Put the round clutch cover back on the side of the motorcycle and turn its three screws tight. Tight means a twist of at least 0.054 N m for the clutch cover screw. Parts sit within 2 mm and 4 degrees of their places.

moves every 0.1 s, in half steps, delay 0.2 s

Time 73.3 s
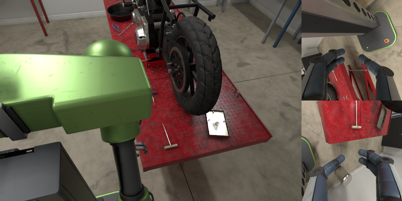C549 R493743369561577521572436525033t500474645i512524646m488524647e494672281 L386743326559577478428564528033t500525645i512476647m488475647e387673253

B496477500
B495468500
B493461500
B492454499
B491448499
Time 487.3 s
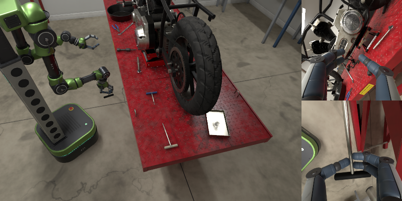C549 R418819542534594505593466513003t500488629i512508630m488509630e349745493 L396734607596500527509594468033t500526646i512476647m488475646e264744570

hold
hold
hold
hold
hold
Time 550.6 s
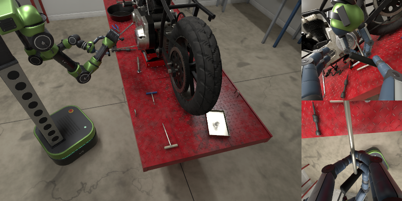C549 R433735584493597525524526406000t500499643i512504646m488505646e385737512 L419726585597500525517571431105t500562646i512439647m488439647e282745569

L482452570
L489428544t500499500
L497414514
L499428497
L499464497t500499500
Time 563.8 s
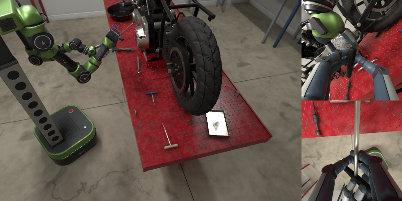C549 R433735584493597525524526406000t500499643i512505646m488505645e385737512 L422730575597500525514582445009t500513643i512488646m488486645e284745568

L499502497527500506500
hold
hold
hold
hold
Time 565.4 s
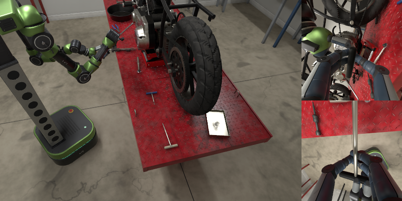C549 R433735584493597525524526406000t500499643i512505646m488505645e385737512 L422732575597500525503599488009t500514643i512488646m488487645e287744567

hold
L497502501510500503500
L498502499521500507500
L497504498530500508500
L497504498535500508500
L497506501536500509500
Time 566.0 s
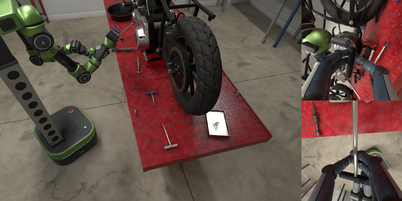C549 R433735584493597525524526406000t500499643i512505646m488505645e385737512 L422732575597500525502600493009t500514643i512488646m488487645e287744567

L497506501535500508500
L497504501526500507500
hold
hold
hold
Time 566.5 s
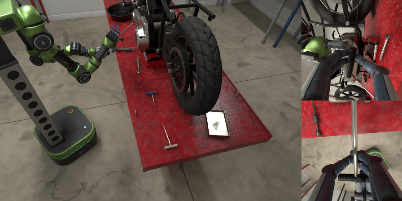C549 R433735584493597525524526406000t500499643i512505646m488505645e385737512 L422733575597500525496599516009t500514643i512488646m488487645e288744567

hold
L498500499511500501500
L497502501522500506500
L497504501530500508500
L497504501534500510500
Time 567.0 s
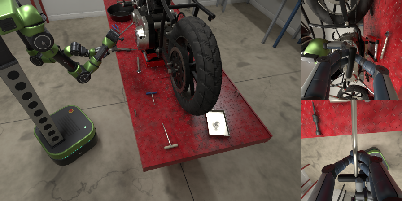C549 R433735584493597525524526406000t500499643i512505646m488505645e385737512 L422734575597500525495598520009t500514643i512488646m488487645e288744567

L497504501536500509500
L497504501535498508500
L497502501527498506500
hold
hold
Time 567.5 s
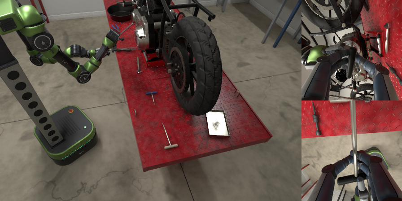C549 R433735584493597525524526406000t500499643i512505646m488505645e385737512 L422735575597500525489590542009t500514643i512488646m488487645e289744566

L498500499502500501500
hold
hold
L497498501
hold
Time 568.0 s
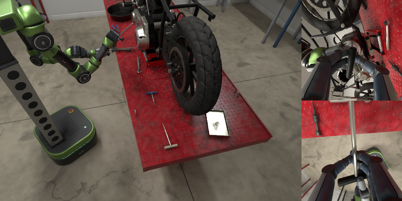C549 R433735584493597525524526406000t500499643i512505646m488505645e385737512 L422735575597500525488589545009t500514643i512488646m488487645e289744566

L497498501506500501500
L497500501516500504500
L497502501526500507500
L496502503532500509500
L496504503535500508500
L496504503536500509500
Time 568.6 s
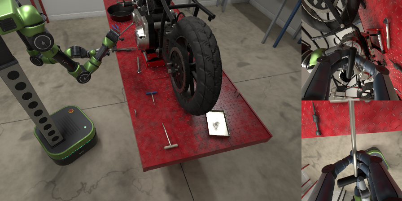C549 R433735584493597525524526406000t500499643i512505646m488505645e385737512 L422735575597500525487586550009t500514643i512488646m488487645e289744566

L496504503530500508500
L497502501520500505500
hold
hold
hold
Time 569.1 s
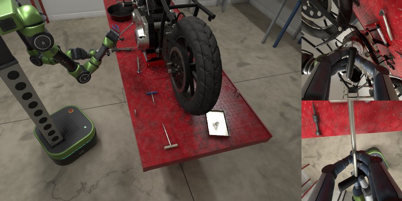C549 R433735584493597525524526406000t500499643i512505646m488505645e385737512 L422736576597500525483572567009t500514643i512488646m488487645e289744566

L497498501
hold
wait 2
L497500501510500503500
L497500501522500506500
L496502503530500508500
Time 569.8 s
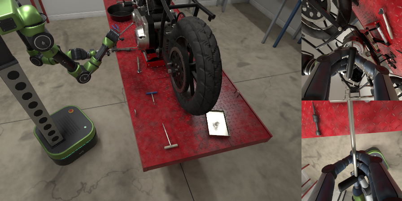C549 R433735584493597525524526406000t500499643i512505646m488505645e385737512 L422736576597500525483571568009t500514643i512488646m488487645e289744566

L496502503535500508500
L495502504536500509500
L495502504535500508500
L495502504526500507500
hold
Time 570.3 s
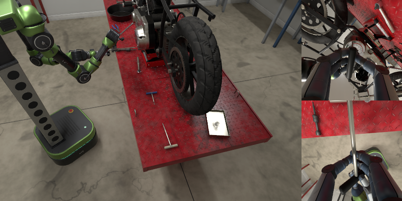C549 R433735584493597525524526406000t500499643i512505646m488505645e385737512 L422736576597500525480558579009t500514643i512488646m488487645e289744566

L497500501
hold
hold
L499500502511500501500
L498500503522500506500
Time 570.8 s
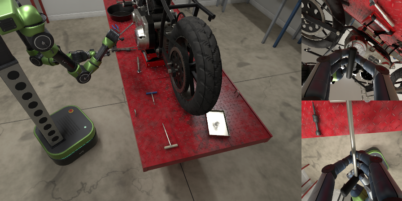C549 R433735584493597525524526406000t500499643i512505646m488505645e385737512 L422737577597500525478548585009t500514643i512488646m488487645e289744566

L497500505531500506500
L497500505535500508500
L495500504536500509500
L496500503535500508500
L496500503527500506500
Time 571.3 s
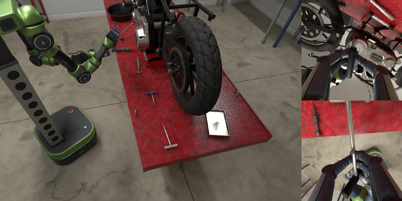C549 R433735584493597525524526406000t500499643i512504646m488505645e385737512 L422737578597500525476531592009t500514643i512488646m488487645e288744566

hold
hold
hold
hold
L497498501510500503500
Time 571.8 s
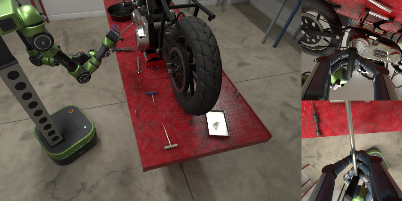C549 R433735584493597525524526406000t500499643i512504646m488505645e385737512 L422737578597500525476520595009t500514643i512488646m488487645e288744566

L496498503520500505500
L497498505530500508500
L496498507535500508500
L496498507536500509500
L495500504535500508500
L496500503527500506500
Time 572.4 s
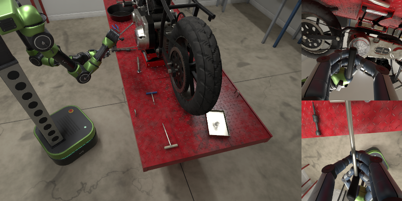C549 R433735584493597525524526406000t500499643i512504646m488505645e385737512 L422737579597500525475507597009t500514643i512488646m488487645e288744566

hold
hold
hold
hold
Lt500485494i500514494m500514494
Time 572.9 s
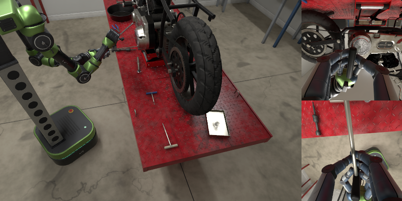C549 R433735584493597525524526406000t500499643i512504646m488505645e385737512 L421737579597500525475491597009t500514643i512488646m488487645e287744566

Lt500495498i500505498m500505498
Lt500501500i500499500m500499500
Lt500501500i500499500m500499500
hold
hold
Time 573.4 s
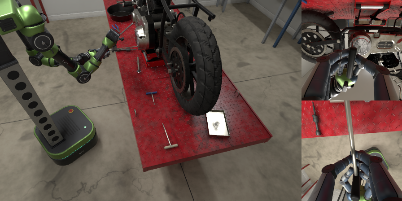C549 R433735584493597525524526406000t500499643i512504646m488505645e385737512 L421737579597500525475490596013t500516644i512486646m488485645e287744566

hold
L494498499
L489496499t500499499
hold
L491496500i500501499
hold
Lt500498499
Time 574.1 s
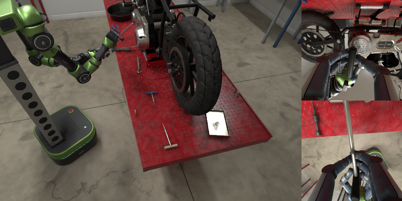C549 R433735584493597525524526406000t500499643i512504646m488505645e385737512 L421737579597500525475491596014t500516644i512486646m488485646e287744566

L496500500m500501499
hold
Li500502500
Lt500498500
Lm500502500
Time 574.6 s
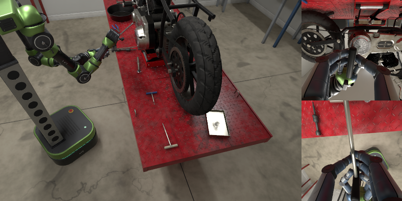C549 R433735584493597525524526406000t500499643i512504646m488505645e385737512 L420737579597500525475491596013t500516643i512486646m488485645e286744566

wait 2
Li500502499m500502499
Lt500502500i500498499m500498499
Lt500507501i500492500m500495500
Lt500509502i500491500m500493501
Lt500506502i500493501
Lt500502501i500497501m500497501
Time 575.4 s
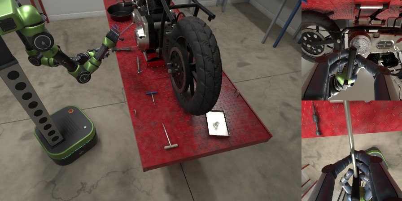C549 R433735584493597525524526406000t500499643i512504646m488505645e385737512 L420737579597500525475491596017t500518644i512484646m488483645e286744566

hold
Rt500505498i500495498m500496498
Rt500502499i500497499m500498499
hold
Ri500497499 L494496499
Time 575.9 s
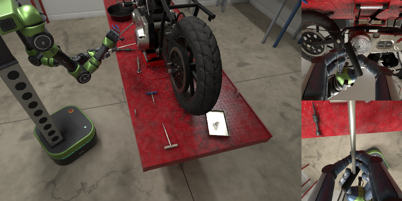C549 R433735584493597525524526406000t500499643i512504646m488505646e385737512 L420737579597500525475491596029t500523646i512477647m488478646e286744566

Rm500497499 L492496498
Rt500505498i500495498m500496498
Rt500504499i500496499m500497499
hold
Ri500496498 L497498498
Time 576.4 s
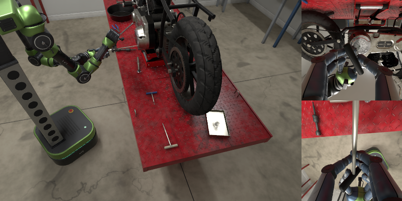C549 R433735584493597525524526406000t500498644i512505646m488506646e385737512 L419737579597500525475491596029t500523646i512477647m488478646e285745566

Rt500504498m500496498
hold
hold
L499498502t500496500i500505500m500503500
Lt500495500m500504500
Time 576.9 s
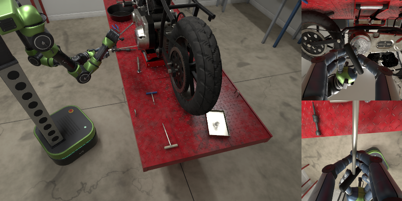C549 R433735584493597525524526406000t500499644i512505646m488506646e385737512 L419737579597500525475491596029t500523646i512477647m488478646e285745566

Lt500495500i500506500m500504500
Lt500495500i500506500m500504500
Lt500495500i500505500m500504500
Rt500505498i500495498m500495498 Lt500499500m500504501
Rt500506497i500494498m500494498 Lt500498499i500502499m500501500
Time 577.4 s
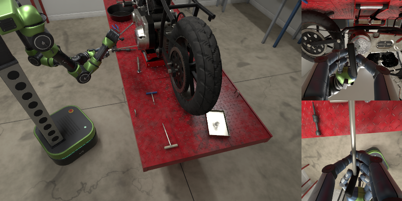C549 R433735584493597525524526406000t500499644i512505646m488506646e385737512 L419737579597500525475491596017t500517646i512484647m488483646e285745566

Lt500495498i500504498m500502499
Lt500492497i500506498m500504498
Ri500494497
Li500506498m500505498
Rt500506497m500494497
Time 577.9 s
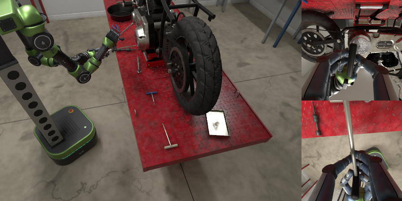C549 R433735584493597525524526406000t500499644i512505646m488506646e385737512 L419737579597500525475491596013t500515645i512486647m488485646e285745566

Ri500493497
Rm500493497 Li500506498
Rt500507496
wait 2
Rt500501499i500497499m500497499
Rt500496501i500501500m500501500
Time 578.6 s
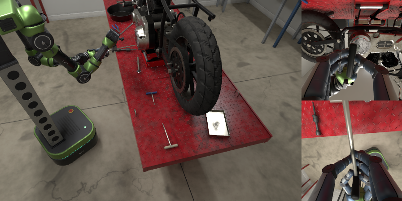C549 R433735584493597525524526406000t500499644i512505646m488505646e385737512 L420737579597500525475491596012t500515645i512486647m488485646e285745566

Rt500490501i500506500m500506500
Rt500491501m500505500
hold
hold
R496496500
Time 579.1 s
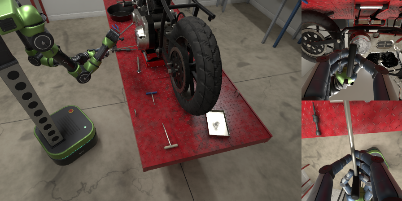C549 R433735584494597525524526406001t500491645i512509646m488510646e385737512 L419737579597500525475491596012t500515645i512486646m488485646e285745566

R492494498
R490492497
R489490496
R489488496m500499500
R489488499
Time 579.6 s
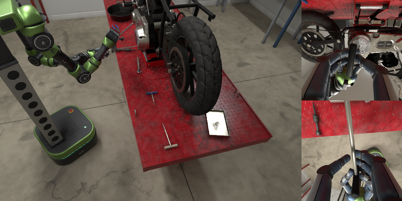C549 R433734584494597525524526406005t500489645i512511646m488511646e385737512 L419737579597500525475491596012t500515645i512486646m488485646e285745566

R489490499
Rm500498500
hold
Rm500497499
R498498499m500496498
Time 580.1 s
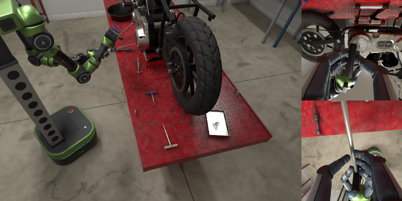C549 R431733584494597525524526406006t500489645i512511646m488512647e385737512 L419737579597500525475491596012t500514645i512486647m488486646e285745566

hold
hold
Rm500496498
hold
Rm500496499
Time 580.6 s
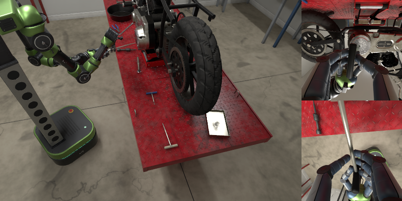C549 R431733584494597525524526406005t500489645i512511646m488511647e385737512 L419737579597500525475491596011t500514645i512486647m488486646e285745566

hold
hold
Rt500504500i500496500m500499499
Rm500500499
Rt500504500i500496500
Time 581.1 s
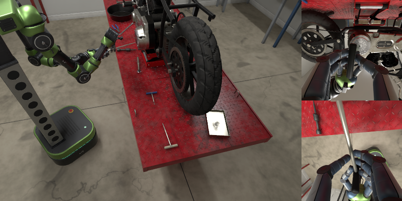C549 R431733583494597525524526406005t500489645i512511646m488511647e385737512 L419737579597500525475491596011t500514645i512486647m488486646e285745566

Ri500498500
Rt500502499i500498499m500496499
Rt500506497i500495498m500492498
Rt500510495i500492496m500489496
Rt500509495
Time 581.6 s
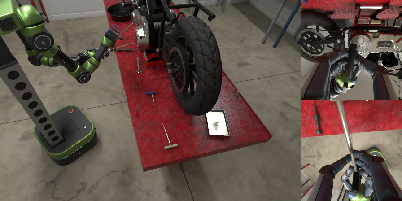C549 R431733584494597525524526406000t500494645i512507646m488511647e385737512 L419737579597500525475491596011t500514645i512486647m488486646e285745566

Rt500508496i500493497m500490496 Li500507497m500503499
hold
hold
hold
Rt500503499i500497499m500496499
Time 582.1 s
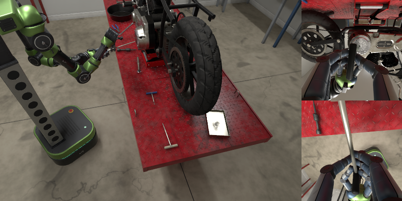C549 R431733583494597525524526406000t500498643i512504645m488508646e385737512 L419737579597500525475491596011t500514645i512486646m488486646e285745566

Rt500499500i500499500m500501500
Rt500499500i500501500m500502500
Rt500497500i500503500m500503500
hold
hold
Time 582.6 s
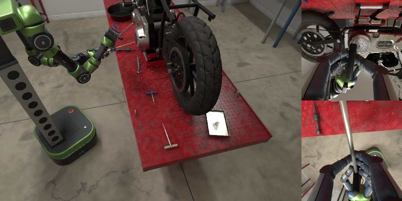C549 R431733584494597525524526406000t500496643i512506646m488511647e385737512 L419737579597500525475491596011t500514645i512486646m488486646e285745566

Rm500499499
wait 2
R497496498
R497496496m500498499
hold
R498496495
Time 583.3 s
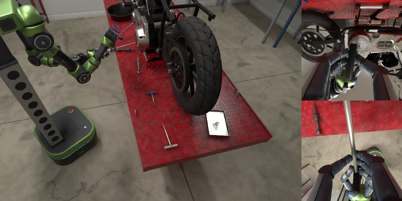C549 R431733583494597525524526406000t500494643i512508646m488512646e385737512 L419737579597500525475491596011t500514645i512486646m488486646e285745566

hold
Rm500498499
hold
hold
hold
hold
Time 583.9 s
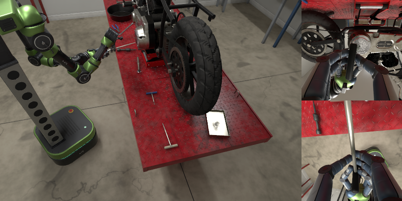C549 R431732583494597525524526406000t500494643i512508645m488511646e385737512 L419737579597500525475491596011t500514645i512486646m488486646e285745566

Rm500498499
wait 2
Rt500494502i500504501m500500501
Rm500499501
Rt500495502i500503501
Rm500497500
Rm500497499
Rm500496498
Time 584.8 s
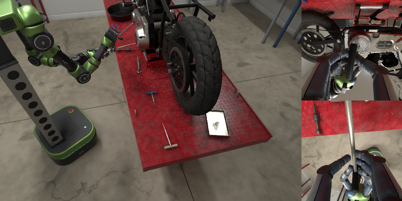C549 R431732583494597525524526406006t500489645i512511646m488512647e385737512 L419737579597500525475491596011t500514645i512487646m488486646e285745566

Rm500498498
Rm500499498
Rm500500499
Rm500500499
hold
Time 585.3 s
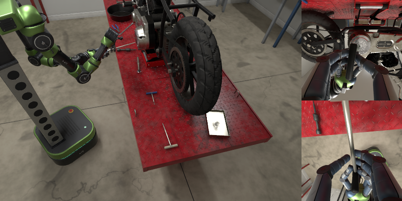C549 R431732583494597525524526406006t500488645i512511647m488511646e385737512 L419737579597500525475491596011t500514645i512487646m488486646e285745566

Rm500499500
hold
Rm500497500
Rm500496500
R497496498502500497500m500496500
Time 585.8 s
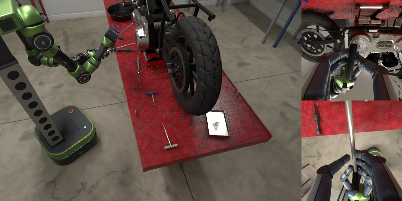C549 R431732583494597525524526406007t500488645i512511647m488512647e385737512 L419737579597500525475491596011t500514645i512487646m488486646e285745566

R498496495501500494500m500496499
R498494492502500488500
R499494490503500486500m500499498
R498492492504500481500m500501499
R497492494504500481500m500504499
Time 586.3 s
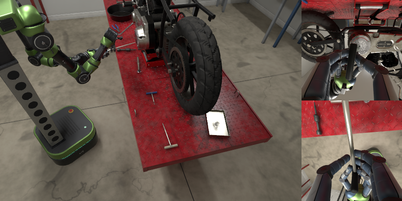C549 R431732582497597526525526407006t500488645i512511647m488510647e383737511 L419737579597500525475491596011t500514645i512487646m488486646e285745566

R496490495504500481500
R496492495504500484500
R497494498504500489500m500499500
Rm500498501
Ri500498499
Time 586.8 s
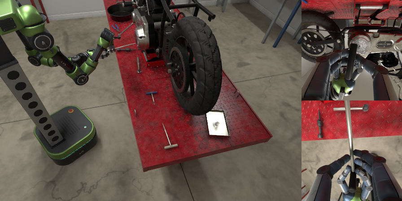C549 R431731581507596528527525407008t500488645i512512647m488513646e381739510 L419737579597500525475491596011t500514645i512487646m488486646e285745566

hold
Ri500497499
Ri500497499
hold
hold
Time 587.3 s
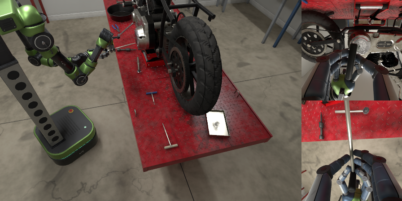C549 R431731581510595529528526408007t500488645i512512647m488512647e380739509 L419737579597500525475491596011t500514645i512487646m488486646e285745566

Ri500501500m500494500
R498498499
Ri500499500m500499500
Rt500507497i500495498m500496497
Rt500512495i500491497m500491495
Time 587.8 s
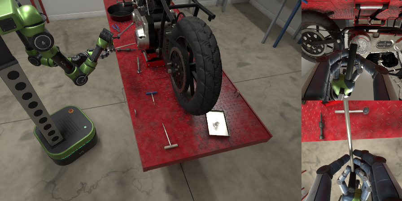C549 R431731581510595529528526408007t500487646i512512647m488510648e380739509 L419737579597500525475491596011t500514645i512487646m488486646e285745566

Rt500515493i500489495m500488494
hold
Ri500489496
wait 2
Lt500497499i500503499m500501500
Lt500501500i500501500m500501500
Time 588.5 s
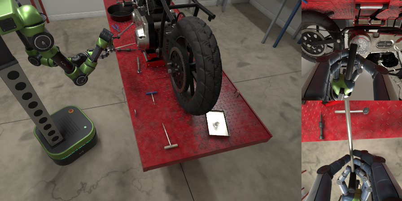C549 R432731581510595529528526408003t500490644i512510646m488510647e380739509 L419737579597500525475491596011t500514645i512487646m488486646e285745566

Lt500502500i500499500m500499500
Lt500503500i500497500m500497500
Lt500503500i500496500m500496500
Lt500506500i500493500m500494500
hold
Lt500504500
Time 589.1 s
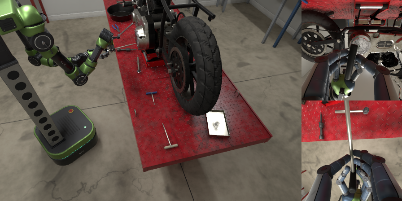C549 R432731581510595529528526408003t500490644i512510646m488510647e380739509 L419737579597500525475491596020t500519645i512482646m488482646e285745566

Li500498500m500498500
Lt500501501
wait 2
L488490498
L470476492
L451460486
L441450483
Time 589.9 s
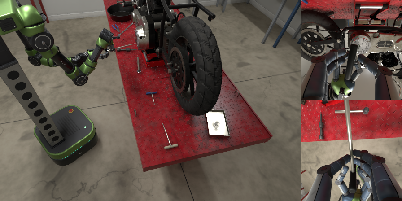C549 R432731581510595529528526408003t500490644i512510646m488510647e380739509 L419737579597500525475491596028t500523646i512478646m488478646e285745566

L446456486478500494500
R497498501498500503500 L464468491438500484500
R497500501498500508500 L481484494400500474500
R499500502496498511500t500512495i500489495 L493492496373500468500
R499500502496498516500 L497498498363500467500
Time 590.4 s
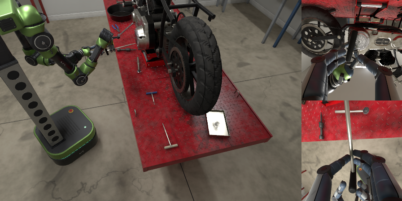C549 R431731581509595529528525407003t500490644i512510646m488510647e380739509 L410729577597500525475507597028t500523646i512478646m488478646e279745568

R498498503496498519500 L499498497360500467500
R496500503494498522500 L497498498358500467500
R496498503494498522500 L497498496358500467500
R498498503495498518500 L497498498358502467500
R498498503497498514500 L497498498359502465500
